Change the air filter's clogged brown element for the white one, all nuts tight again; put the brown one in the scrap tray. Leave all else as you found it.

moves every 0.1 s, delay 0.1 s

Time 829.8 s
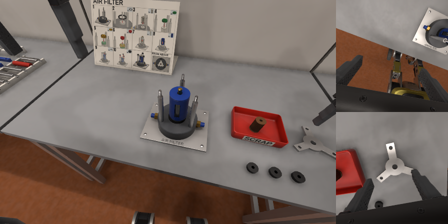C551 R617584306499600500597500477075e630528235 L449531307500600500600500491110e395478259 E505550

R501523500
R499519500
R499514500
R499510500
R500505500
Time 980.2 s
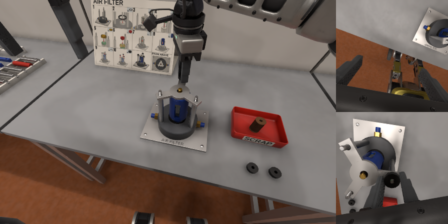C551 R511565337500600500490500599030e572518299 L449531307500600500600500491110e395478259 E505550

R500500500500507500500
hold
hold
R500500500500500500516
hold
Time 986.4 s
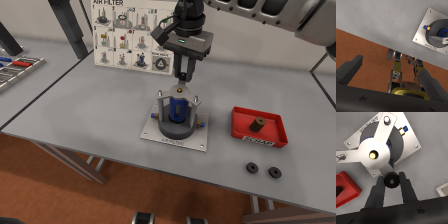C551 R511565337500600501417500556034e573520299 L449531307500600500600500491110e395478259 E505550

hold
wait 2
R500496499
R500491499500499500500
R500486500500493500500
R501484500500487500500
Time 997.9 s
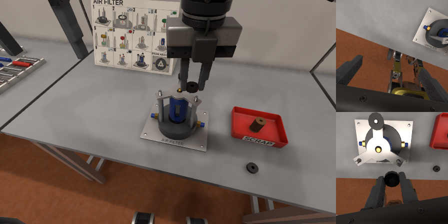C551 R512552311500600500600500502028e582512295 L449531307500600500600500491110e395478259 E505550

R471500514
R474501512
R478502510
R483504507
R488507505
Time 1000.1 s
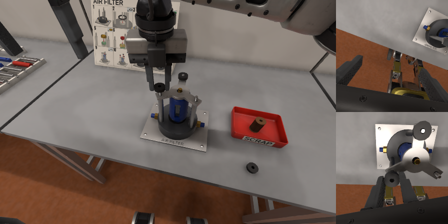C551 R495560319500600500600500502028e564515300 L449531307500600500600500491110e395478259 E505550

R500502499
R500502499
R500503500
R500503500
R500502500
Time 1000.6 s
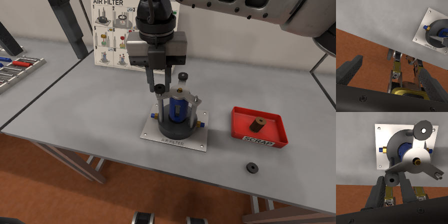C551 R495561319500600500600500502027e564515300 L449531307500600500600500491110e395478259 E505550

R500502500
R500503500
hold
R499502499
R499502499
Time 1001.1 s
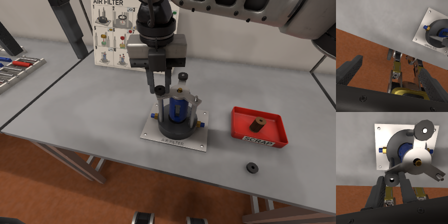C551 R495562319500600500600500502027e564516300 L449531307500600500600500491110e395478259 E505550

R499503499
hold
R500500500500500500500
R499500499
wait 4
R499500499500500500506
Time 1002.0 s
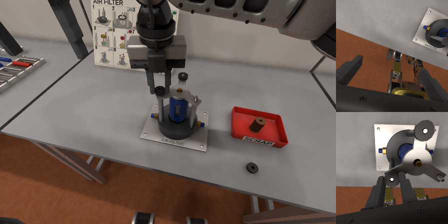C551 R495563319500600501600500502027e564516300 L449531307500600500600500491110e395478259 E505550

hold
hold
hold
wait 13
R499500498499503501500
R499500498499509501500
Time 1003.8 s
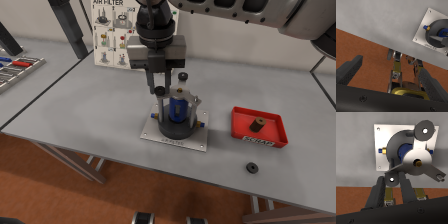C551 R495563319501600501600499502027e564516300 L449531307500600500600500491110e395478259 E505550

R499500498499514501500
R499500499500516500500
R499500499500516500500
R499500499500516501500
R499500499500516501500
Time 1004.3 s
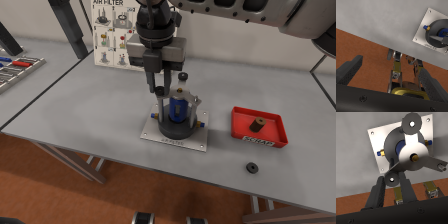C551 R495563319500600501597500476027e564516300 L449531307500600500600500491110e395478259 E505550

R499500499500516501500
R499500499500516501500
R499500499500516501500
R499500499500515500500
R499500499500515500500
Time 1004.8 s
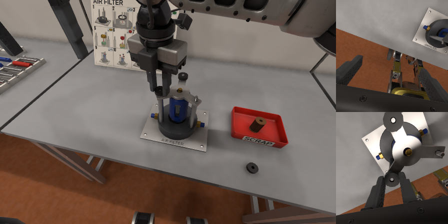C551 R495563319500600500587500452027e564515300 L449531307500600500600500491110e395478259 E505550

R499500499500516501500
R499500499500516501500
R499500499500516501500
R499500499500516500500
R499500499500516500500
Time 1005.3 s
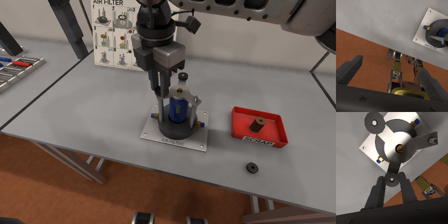C551 R495563319500600500570500429027e564514300 L449531307500600500600500491110e395478259 E505550

R499500499500516501500
R499500499500512501500
R499500499500506500500
hold
hold
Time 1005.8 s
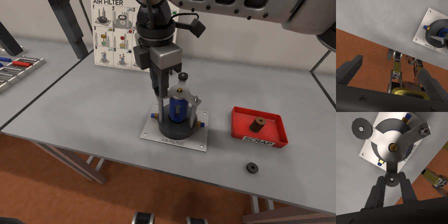C551 R495563319500600500552500415027e564514300 L449531307500600500600500491110e395478259 E505550

R500500499500503500500
R500500499500517500500
R499500499500532501500
R499500499500539501500
R499500499500540500500
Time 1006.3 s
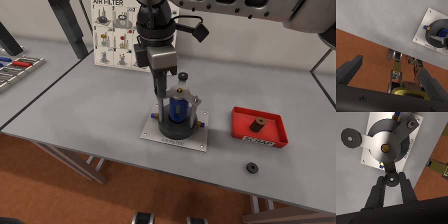C551 R495563319500600500531500405027e564513300 L449531307500600500600500491110e395478259 E505550

R500500499500540500500
R499500499500540500500
R499500499500541500500
R499500499500541500500
R499500499500540500500
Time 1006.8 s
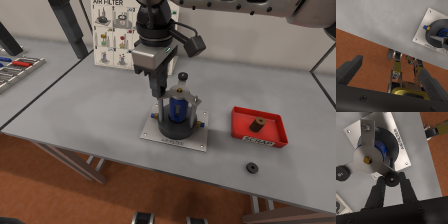C551 R495563319500600500452500412027e564511299 L449531307500600500600500491110e395478259 E505550

R499500499500540500500
R499500499500541500500
R499500499500541500500
R499500499500540500500
R499500499500540500500
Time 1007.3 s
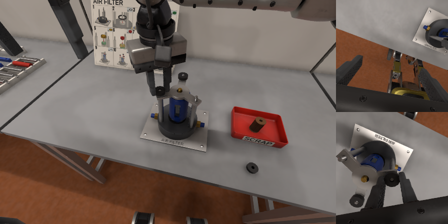C551 R495563319500600500405500468027e564508299 L449531307500600500600500491110e395478259 E505550

R499500499500541500500
R499500499500541501500
R499500499500540501500
R499500499500540500500
R499500499500541500500
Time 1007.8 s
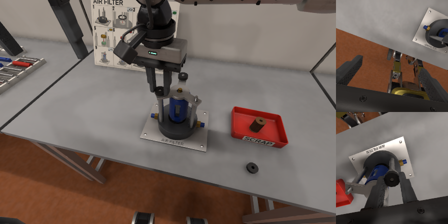C551 R495563319500600500408500540027e564505298 L449531307500600500600500491110e395478259 E505550

R499500499500541501500
R499500499500540501500
R499500499500540500500
R499500499500541500500
R499500499500539500500
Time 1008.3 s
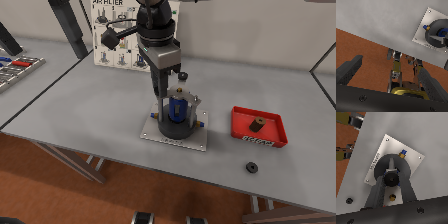C551 R495563319500600500460500592027e563502296 L449531307500600500600500491110e395478259 E505550

R499500499500530500500
R499500499500522500500
R499500499500517500500
R499500498500516500500
R499500498500516500500
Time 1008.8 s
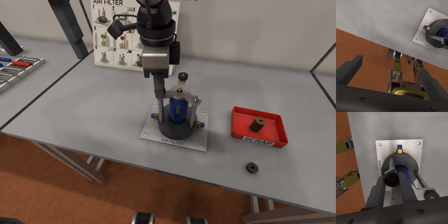C551 R495563319500600500506500600027e562499295 L449531307500600500600500491110e395478259 E505550

R499500498500516500500
R499500498500516500500
R499500499500513500500
hold
R499500499500502500500
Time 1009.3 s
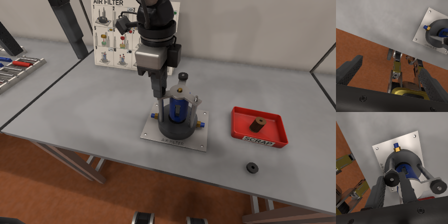C551 R495563319500600500531500595027e556485288 L449531307500600500600500491110e395478259 E505550

hold
hold
R500500500500500500515
hold
hold
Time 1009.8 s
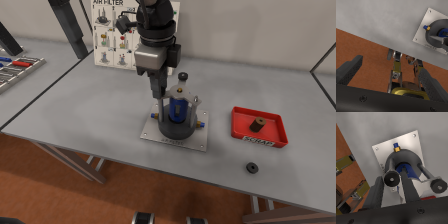C551 R495563319500600500532500595042e555484287 L449531307500600500600500491110e395478259 E505550

hold
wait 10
R500500500500493500500
R499500500500480500500
R500500500500472500500
R500500500500469500500
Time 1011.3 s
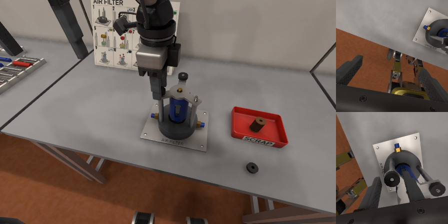C551 R495563319500600500519500598042e556485288 L449531307500600500600500491110e395478259 E505550

R500500500500469500500
R500500500500469500500
R500500500500469500500
R500500500500469500500
R500501500500469500500
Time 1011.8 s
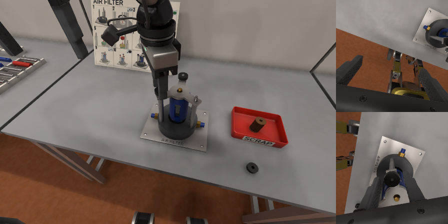C551 R495563319500600500462500593042e559489291 L449531307500600500600500491110e395478259 E505550

R499500500500469500500
R500500500500469500500
R500500500500469500500
R500501500500469500500
R500500500500469500500
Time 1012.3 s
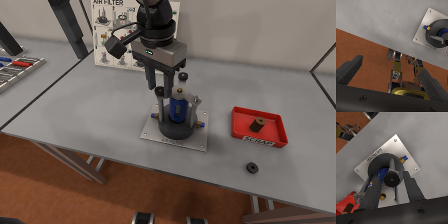C551 R495563319500600500418500557042e561493293 L449531307500600500600500491110e395478259 E505550

R500500500500469500500
R500500500500469500500
R500500500500469500500
R500500500500469500500
R500500500500469500500
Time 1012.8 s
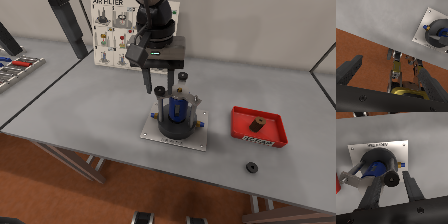C551 R495563319500600500400500502042e562497295 L449531307500600500600500491110e395478259 E505550

R500500500500469500500
R500500501500469500500
R500500501500469500500
R501500500500470500500
R500500500500469500500
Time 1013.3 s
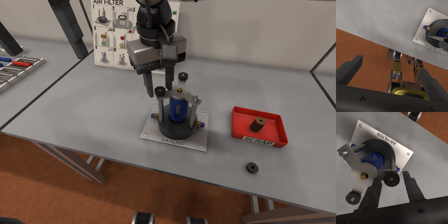C551 R495563319500600500413500451042e563501296 L449531307500600500600500491110e395478259 E505550

R500500499500469500500
R500500499500469500500
R500500500500469501500
R500501500500476500500
R500500500500488500500
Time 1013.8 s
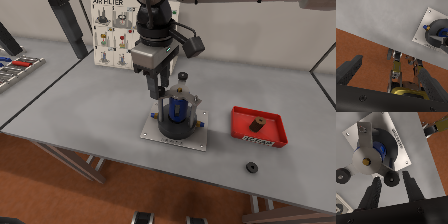C551 R495563319500600500453500412042e564505298 L449531307500600500600500491110e395478259 E505550

hold
R500500500
hold
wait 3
R500500500500500500496
hold
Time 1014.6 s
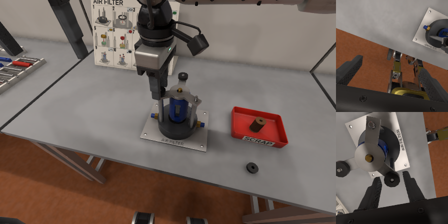C551 R495563319500600500468500405042e564505298 L449531307500600500600500491110e395478259 E505550

R500500500500500500496
hold
R500500500500500500496
hold
R500500500500500500496
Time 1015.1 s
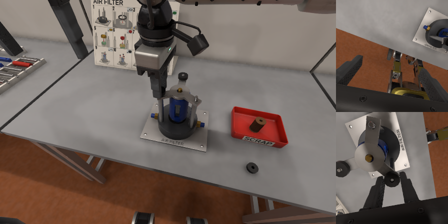C551 R495563319500600500468500405030e564505298 L449531307500600500600500491110e395478259 E505550

hold
R500500500500500500496
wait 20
R500500500500509500500
R500500500500525500500
R500500500500536500500
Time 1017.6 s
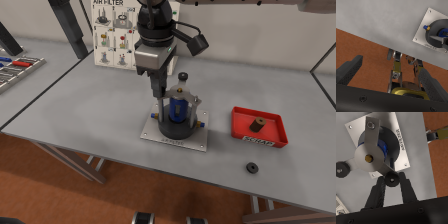C551 R495563319500600500467500406027e564505298 L449531307500600500600500491110e395478259 E505550

R500500500500540500500
R500500500500540500500
R500500500500540500500
R500500500500540500500
R500500500500540500500
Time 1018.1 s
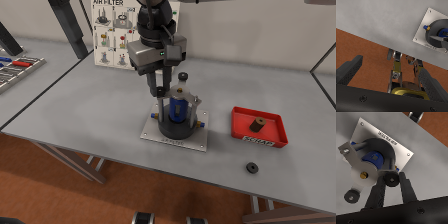C551 R495563319500600500415500447027e564502297 L449531307500600500600500491110e395478259 E505550

R500500500500540500500
R500500500500541500500
R500500500500541500500
R500500500500540500500
R500500500500540500500
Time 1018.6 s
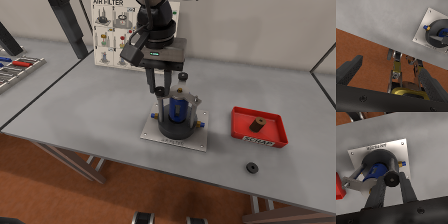C551 R495563319500600500404500526027e562498295 L449531307500600500600500491110e395478259 E505550

R500500500500540500500
R500500500500540500500
R500500500500540500500
R500500500500540500500
R500500500500540500500
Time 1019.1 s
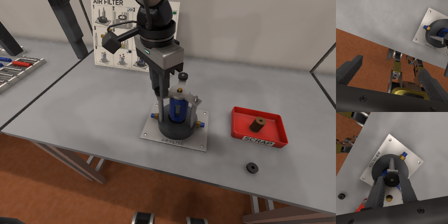C551 R495563319500600500447500585027e561493293 L449531307500600500600500491110e395478259 E505550

R500500500500539500500
R500500500500537500500
R499500499500536500500
R499500499499532500500
R500500500499519500500
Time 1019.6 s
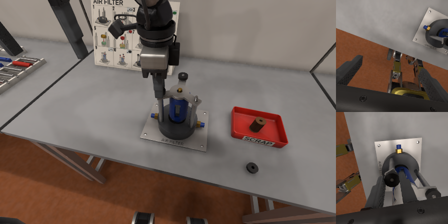C551 R495563319500600500508500600027e558489290 L449531307500600500600500491110e395478259 E505550

R500500500500507500500
hold
hold
R500500500500500500515
hold
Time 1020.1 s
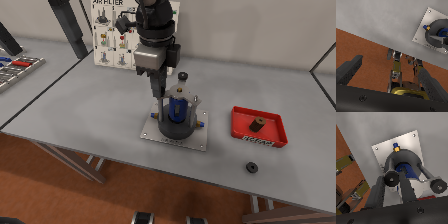C551 R495563319500600500532500595027e555484287 L449531307500600500600500491110e395478259 E505550

hold
hold
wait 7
R500500500500497500500
R500500500500486500500
R500500500500475500500
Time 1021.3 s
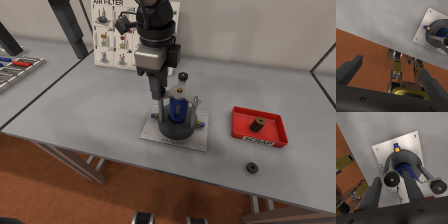C551 R495563319500600500531500595042e555484287 L449531307500600500600500491110e395478259 E505550

R500500500500470500500
R500500500500469500500
R500500500500468500500
R500501500500469500500
R501500500500469500500
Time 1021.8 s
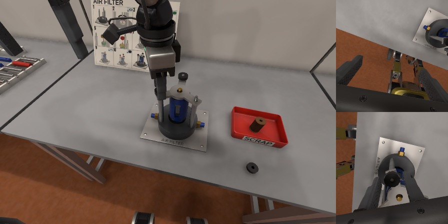C551 R495563319500600500472500596042e558488290 L449531307500600500600500491110e395478259 E505550

R501500500500469500500
R500500500500469500500
R500501500500469500500
R500500500500469500500
R500500499500469500500
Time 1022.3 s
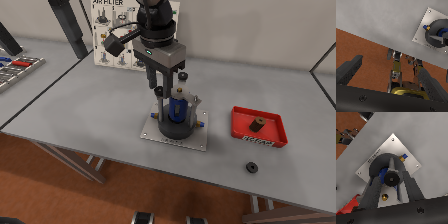C551 R495563319500600500428500570042e560492292 L449531307500600500600500491110e395478259 E505550

R499500500500469500500
R499500500500469500500
R500500500500469500500
R500500500500469500500
R500500500500469500500
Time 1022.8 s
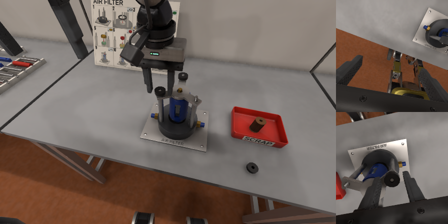C551 R495563319500600500401500513042e562496294 L449531307500600500600500491110e395478259 E505550

R500500500500469500500
R500500500500469500500
R500500500500469500500
R500500501500469500500
R500500500500469500500
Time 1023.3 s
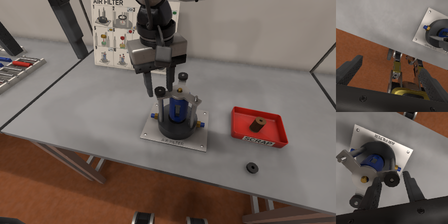C551 R495563319500600500410500456042e563500296 L449531307500600500600500491110e395478259 E505550

R500500500500469500500
R500500500500469500500
R500500500500470500500
R500500500500469500500
R500501500500472500500
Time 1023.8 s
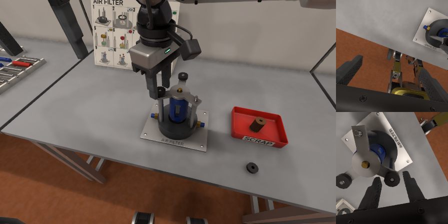C551 R495563319500600500449500414042e564504297 L449531307500600500600500491110e395478259 E505550

R500501500500483500500
hold
hold
hold
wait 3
R500500500500500500496
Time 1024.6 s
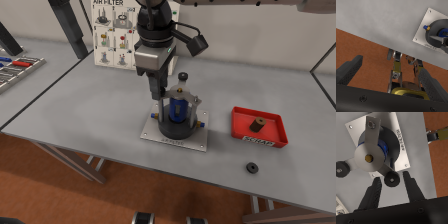C551 R495563319500600500468500405042e564505298 L449531307500600500600500491110e395478259 E505550

hold
R500500500500500500496
hold
R500500500500500500496
hold
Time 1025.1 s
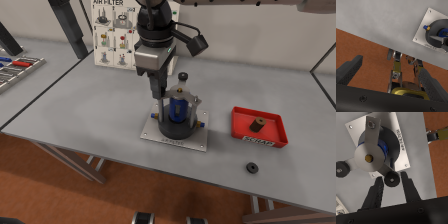C551 R495563319500600500468500405034e564505298 L449531307500600500600500491110e395478259 E505550

R500500500500500500496
hold
R500500500500500500496
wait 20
R500500500500504500500
R500500500500518500500
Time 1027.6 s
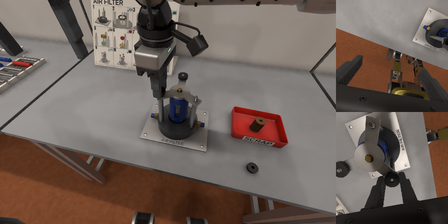C551 R495563319500600500468500405027e564505298 L449531307500600500600500491110e395478259 E505550

R500500500500532500500
R500500500500539500500
R500500500500540500500
R500500500500540500500
R500500500500540500500
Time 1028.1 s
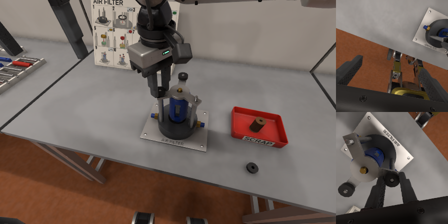C551 R495563319500600500423500436027e563503297 L449531307500600500600500491110e395478259 E505550

R500500500500541500500
R500500500500541500500
R501500500500540500500
R501500500500540500500
R500500500500540500500
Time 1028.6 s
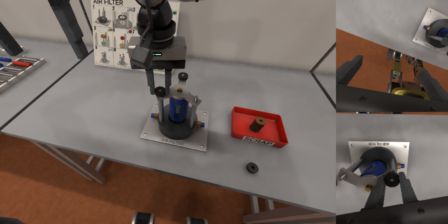C551 R495564319500600500400500499027e563499296 L449531307500600500600500491110e395478259 E505550

R500500500500540500500
R500500500500540500500
R500500500500540500500
R501500500500540500500
R501500500500540500500
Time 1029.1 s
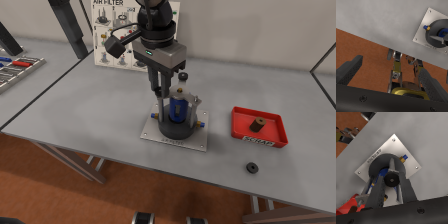C551 R495564319500600500431500572027e561495294 L449531307500600500600500491110e395478259 E505550

R500500500500540500500
R500500500500540500500
R500500500500538500500
R500500500500535499500
R500500499500534499500
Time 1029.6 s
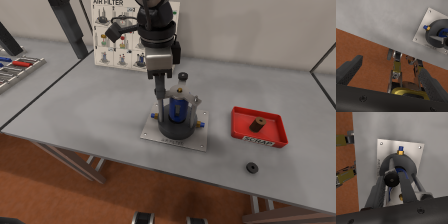C551 R495564319500600500497500600027e559490291 L449531307500600500600500491110e395478259 E505550

R500500500500526500500
R500500500500512500500
hold
hold
R500500500500500500515
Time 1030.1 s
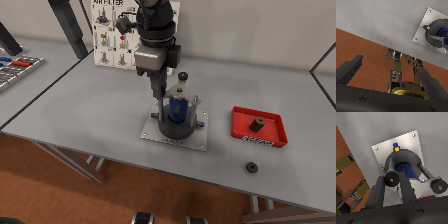C551 R495564319500600500533500594027e555484287 L449531307500600500600500491110e396478259 E505550

hold
hold
hold
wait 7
R500500500500497500500
R500500500500486500500
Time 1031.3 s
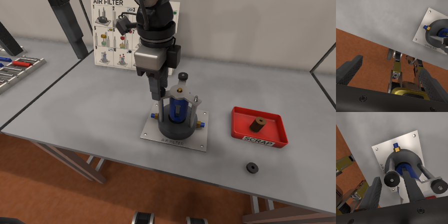C551 R495564319500600500533500595042e555484287 L449531307500600500600500491110e395478259 E505550

R500500500500475500500
R500500500500470500500
R501500501500469500500
R500500500500469500500
R500501500500469500500
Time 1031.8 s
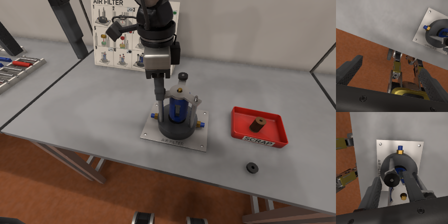C551 R495564319500600500496500600042e557487289 L449531307500600500600500491110e395478259 E505550

R500500500500469500500
R500500500500469500500
R500500500500469500500
R500500500500469500500
R500500500500469500500
